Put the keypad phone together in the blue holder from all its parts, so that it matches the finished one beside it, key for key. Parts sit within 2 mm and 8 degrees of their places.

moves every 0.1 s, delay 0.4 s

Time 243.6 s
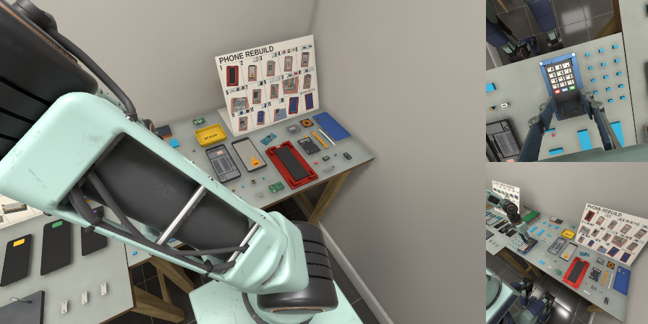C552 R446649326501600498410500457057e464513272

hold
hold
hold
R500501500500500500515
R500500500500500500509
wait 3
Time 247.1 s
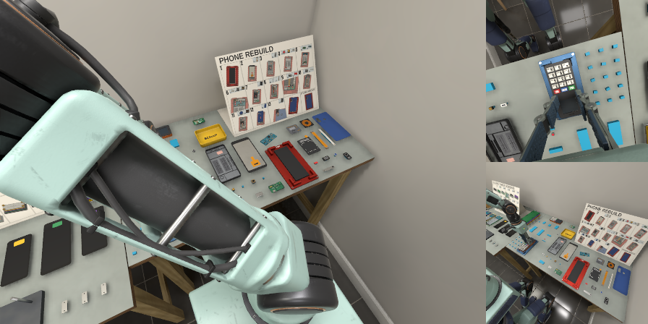C552 R446649326500600500410500457041e464512272

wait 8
R501506500
R501508500
hold
R501509500500500499497
R501509500500500499509
hold
R501510500
hold
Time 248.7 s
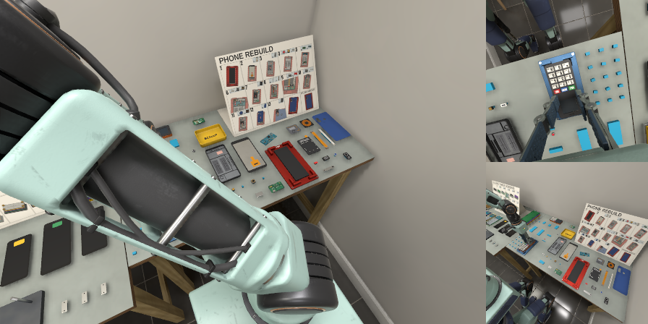C552 R446649327500600500410500457041e464512273

hold
R501509500
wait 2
R500502500
R501502499
R502499497
R504495494500500500504
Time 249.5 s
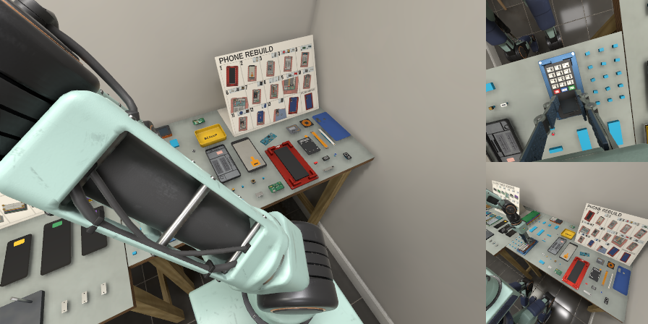C552 R445649327500600500410500457041e464513273

R506495488
R509498482499500500506
R512501476
R509501481
R509501483
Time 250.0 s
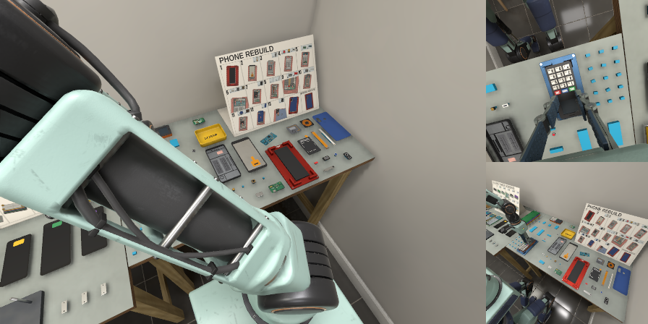C552 R446648325500600500410500457042e466511271

R508501486500500500503
R505500490
R503500494
hold
R500500499
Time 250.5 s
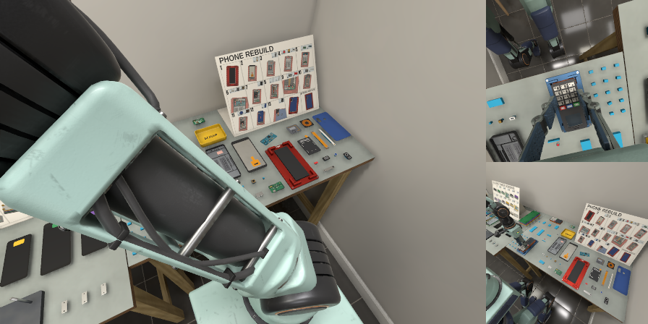C552 R451647316500600500410500457048e472507267

hold
hold
R499501502
R498501505
R496500509
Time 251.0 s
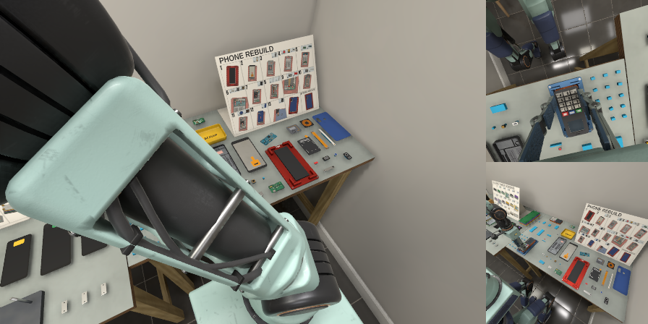C552 R453647313500600500410500457051e474506266

R495500512e490506501
R493500514
R493500514
R493500513
R495501511
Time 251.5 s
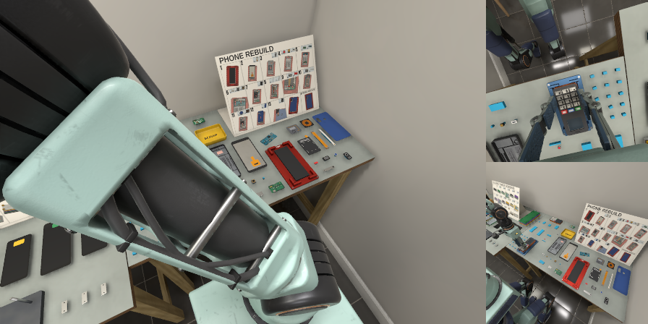C552 R452647315500600500410500457051e473507267

R496502508
R497501505
hold
hold
hold
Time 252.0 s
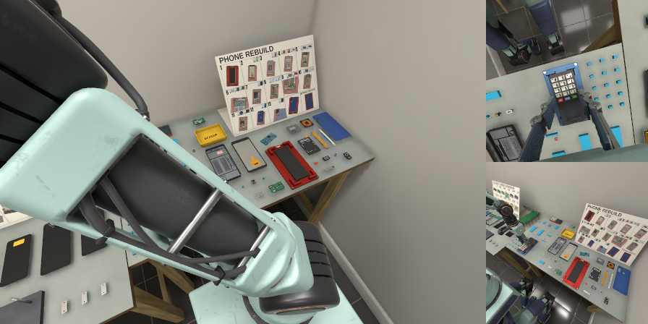C552 R449648321500600499410500457051e468510269

R500501500
R500502500
hold
R500501500
R500501500
R500502500
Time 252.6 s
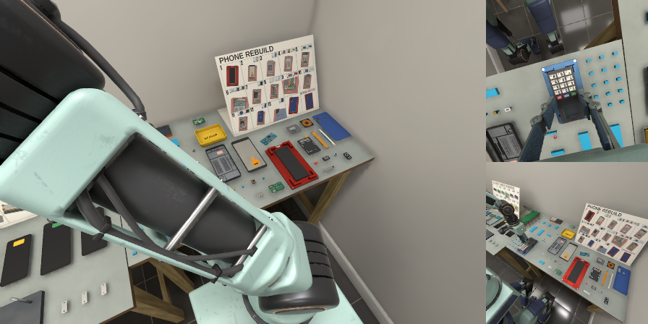C552 R448648323500600499410500457051e467511270

hold
R500502500
hold
hold
hold
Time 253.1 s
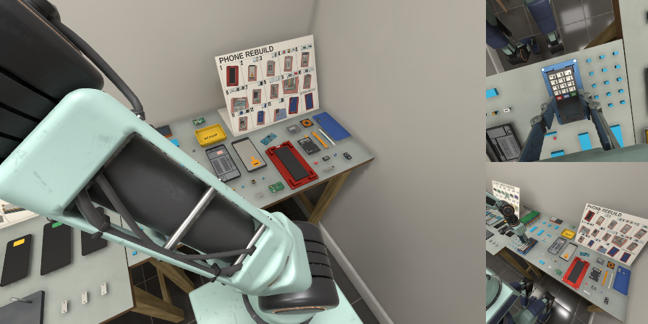C552 R448649323500600500410500457051e466511270

hold
hold
hold
R500500500
hold
R501499500
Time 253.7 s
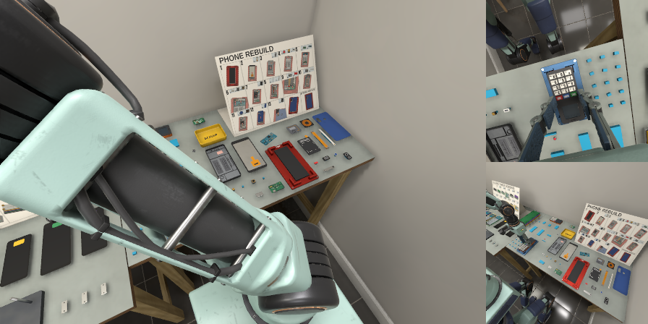C552 R448649323500600500410500457051e466511270

hold
R500499500
R499499500
R499498500
R500498500
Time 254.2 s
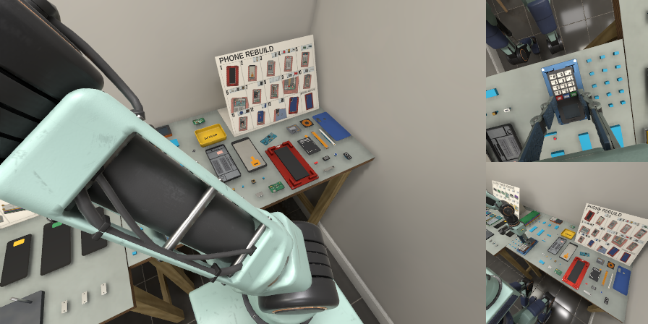C552 R448649323500600500410500457051e466511270

hold
hold
hold
R500500500500500500512
hold
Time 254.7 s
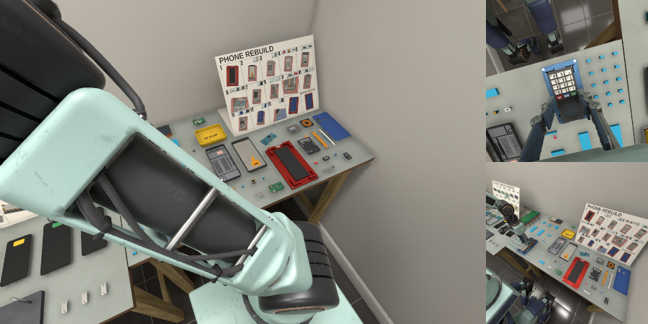C552 R448648323500600500410500457051e467510270

R500501500
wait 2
R500501500
hold
R500502500
R500502500
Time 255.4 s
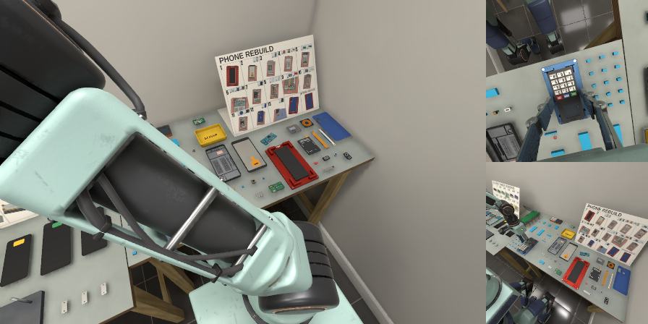C552 R448648323500600500410500457063e467510270

R500502500
hold
hold
hold
hold
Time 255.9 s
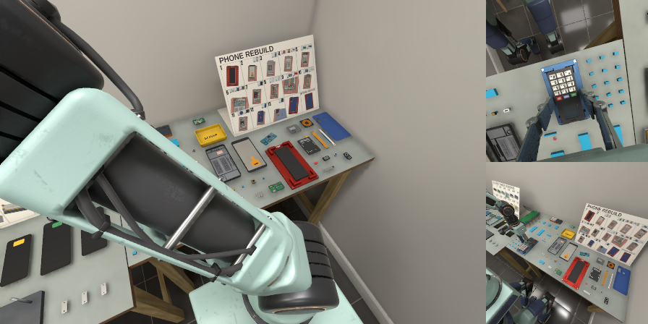C552 R448649323500600499410500457063e466511270

R500501501
hold
hold
hold
R500500500500500500491
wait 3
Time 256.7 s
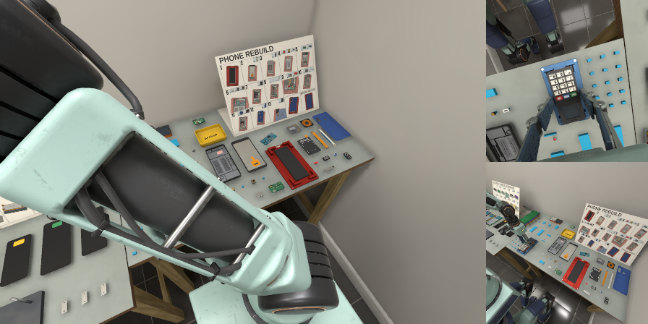C552 R448649323500600500410500457063e466511271

hold
hold
R500500500
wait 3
R500501500500500500509
hold
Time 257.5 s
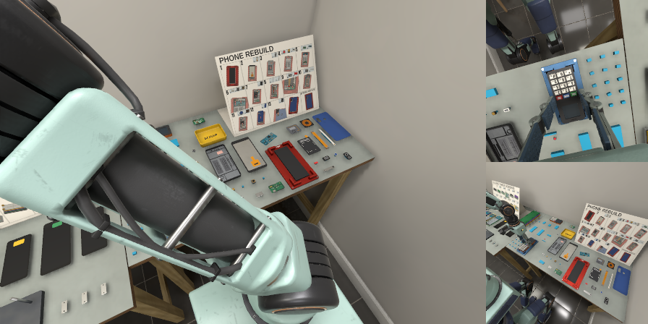C552 R448649323500600500410500457054e466511271

hold
R500500500
R500500500
R500502500
R500503500
hold
R500500499
hold
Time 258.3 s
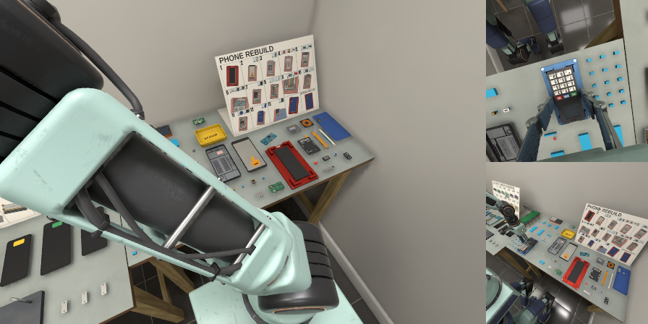C552 R448649323500600500410500457063e466511271

hold
hold
R500499500500500500491
hold
R500500500
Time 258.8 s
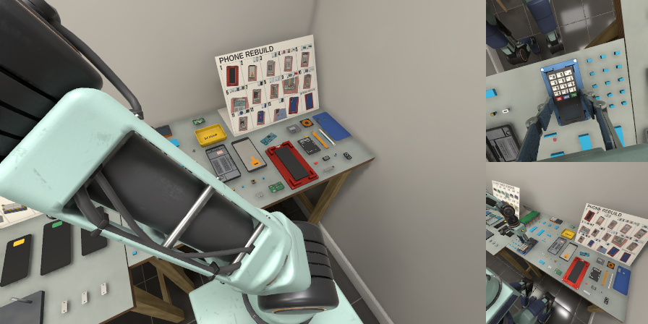C552 R448650323500600500410500457063e466511271

hold
hold
hold
R500500500
hold
R500499500
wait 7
R500500500
R500501500
hold
hold
hold
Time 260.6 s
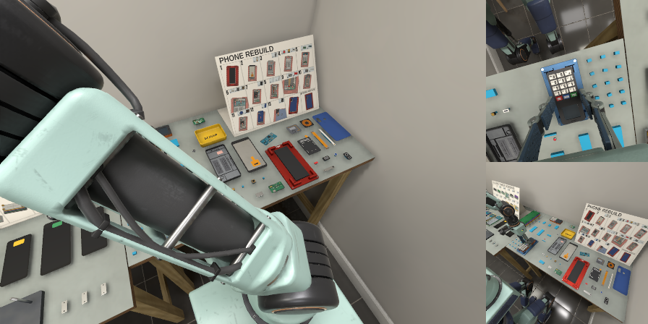C552 R448649323500600500410500457058e466511271

hold
R500500500500500500515
R500500500500500500514
hold
hold
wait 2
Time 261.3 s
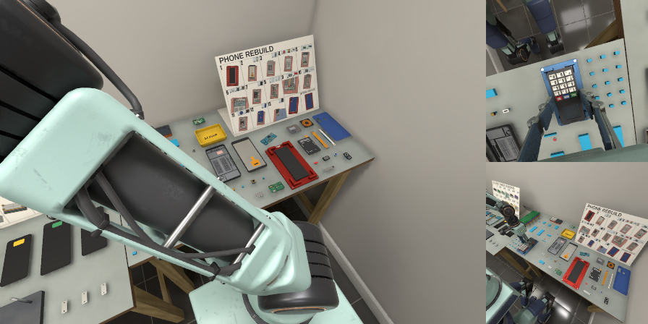C552 R448649323500600500410500457063e466511271

R500497500
R500492500500500500503
R500485500
R500479501500500500510
R500476501
R499475501500500499507
R499477501
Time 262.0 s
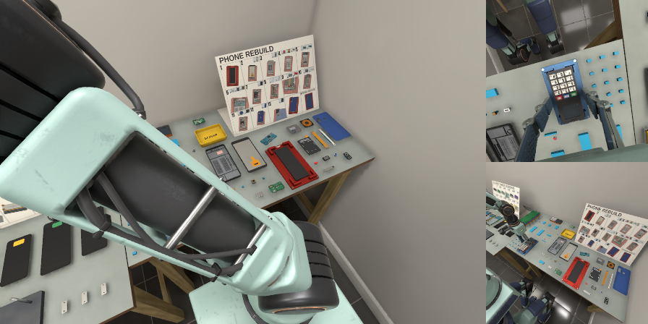C552 R448648323500600500410500457072e467510270

R499481501500500500503
R500487501
R500491501e503498496
hold
hold
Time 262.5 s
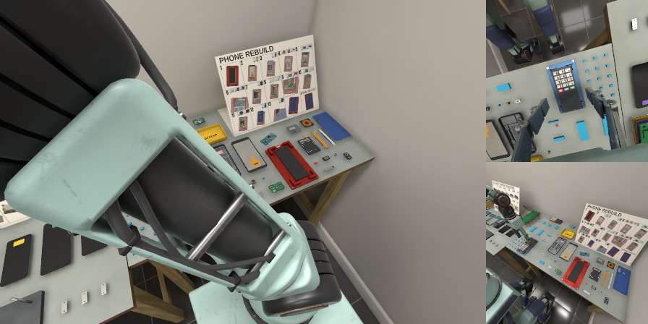C552 R447635323501600500410500457087e476505266

R500500500
hold
hold
hold
hold
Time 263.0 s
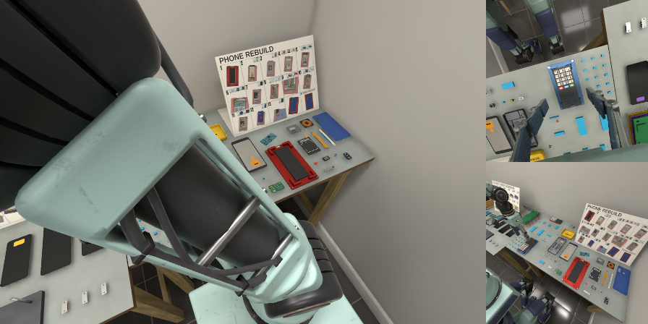C552 R447631323500600500410500457090e478504265

hold
hold
hold
hold
hold
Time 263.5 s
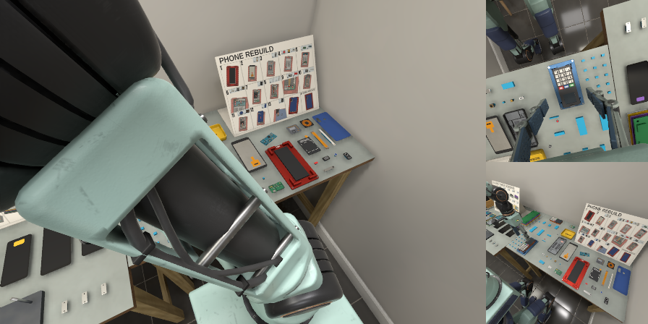C552 R447631323500600500410500457090e478504265

hold
hold
hold
hold
hold
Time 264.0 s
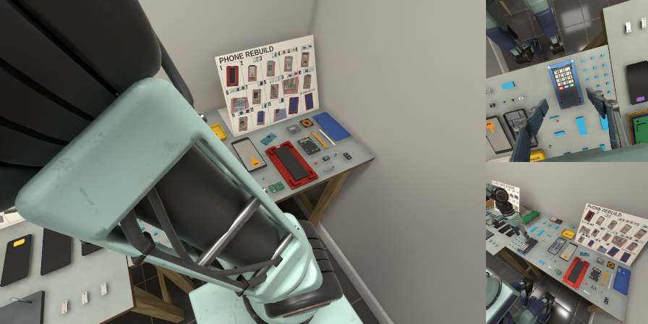C552 R447631323500600500410500457090e478504265

done
